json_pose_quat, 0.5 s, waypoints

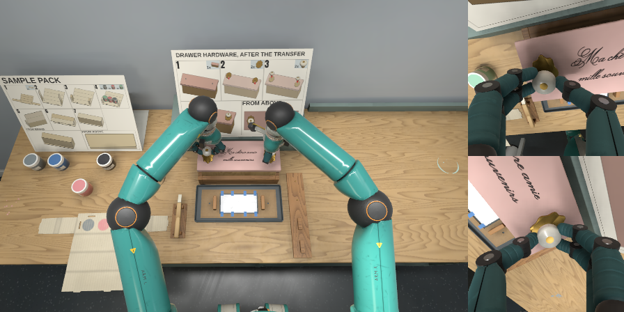R 628 -41 161, 6 -3 -100, 90 -42 7, 21, tips 0 -17 144, 12 22 146, -12 20 145. L 634 166 162, 2 4 -100, -24 -97 -4, 21, tips 0 19 145, 12 -18 146, -12 -20 146. Base. Camera 248 78 956, 42 0 -91, 0 -100 0
{"right": {"position": [0.628, -0.041, 0.161], "rotation": [0.032, 0.843, 0.537, 0.018], "gripper": 0.021, "thumb": [0.000, -0.017, 0.144], "index": [0.012, 0.022, 0.146], "middle": [-0.012, 0.020, 0.145]}, "left": {"position": [0.634, 0.166, 0.162], "rotation": [0.021, -0.993, 0.119, -0.006], "gripper": 0.021, "thumb": [0.000, 0.019, 0.145], "index": [0.012, -0.018, 0.146], "middle": [-0.012, -0.020, 0.146]}, "base": [0.000, 0.000, 0.000]}

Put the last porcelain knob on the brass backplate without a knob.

{"right": {"position": [0.629, -0.037, 0.160], "rotation": [0.033, 0.999, -0.017, -0.003], "gripper": 0.006, "thumb": [0.000, 0.005, 0.134], "index": [0.012, -0.004, 0.136], "middle": [-0.012, -0.001, 0.137]}, "left": {"position": [0.632, 0.165, 0.160], "rotation": [0.013, -0.761, 0.648, -0.019], "gripper": 0.007, "thumb": [0.000, 0.002, 0.138], "index": [0.012, -0.003, 0.140], "middle": [-0.012, -0.003, 0.140]}}
